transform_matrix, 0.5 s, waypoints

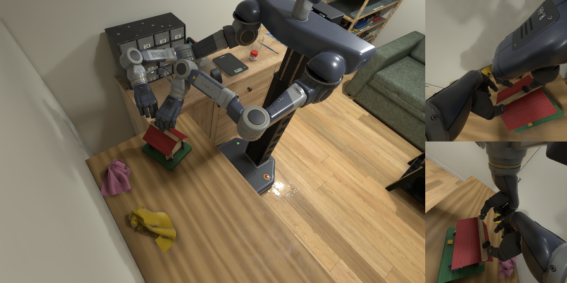R 598 -100 211, 2 26 -97, 12 96 26, 21, tips 15 22 124, 16 72 125, 6 44 74, -10 40 66, -22 39 59. L 575 -36 211, 0 0 -100, -92 -40 0, 21, tips 15 -21 125, 15 -72 125, 6 -44 75, -10 -41 66, -21 -40 59. Base. Camera 777 496 904, -37 -44 -82, -83 55 8
right matrix: -0.993 0.120 0.021 0.598 0.122 0.959 0.258 -0.100 0.011 0.258 -0.966 0.211; gripper: 0.021; thumb: 0.015 0.022 0.124; index: 0.016 0.072 0.125; middle: 0.006 0.044 0.074; ring: -0.010 0.040 0.066; little: -0.022 0.039 0.059
left matrix: 0.401 -0.916 -0.003 0.575 -0.916 -0.401 0.004 -0.036 -0.005 0.001 -1.000 0.211; gripper: 0.021; thumb: 0.015 -0.021 0.125; index: 0.015 -0.072 0.125; middle: 0.006 -0.044 0.075; ring: -0.010 -0.041 0.066; little: -0.021 -0.040 0.059
base: 0.000 0.000 0.000

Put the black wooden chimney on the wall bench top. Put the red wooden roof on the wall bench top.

right matrix: -0.996 0.085 0.019 0.599 0.087 0.962 0.258 -0.100 0.003 0.259 -0.966 0.203; thumb: 0.015 0.021 0.124; index: 0.015 0.072 0.125; middle: 0.006 0.044 0.075; ring: -0.010 0.040 0.067; little: -0.021 0.039 0.059
left matrix: 0.434 -0.901 0.000 0.575 -0.901 -0.434 0.004 -0.040 -0.003 -0.002 -1.000 0.184; gripper: 0.022; thumb: 0.015 -0.022 0.124; index: 0.016 -0.072 0.125; middle: 0.006 -0.044 0.074; ring: -0.010 -0.040 0.066
base: 0.001 0.000 0.000
